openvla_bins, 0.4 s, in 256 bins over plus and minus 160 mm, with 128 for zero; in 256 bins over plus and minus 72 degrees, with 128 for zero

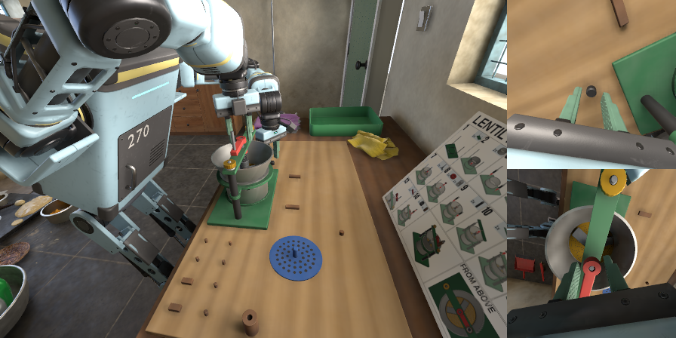R -36 -87 629, 9 85 52, 96 -20 17, 39. L 71 -46 863, 9 85 52, -77 39 -50, 33. Base. Camera 1265, -9 -85 -52

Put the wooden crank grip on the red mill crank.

128 124 126 128 128 128 90 128 130 129 128 128 128 76 128 128 128
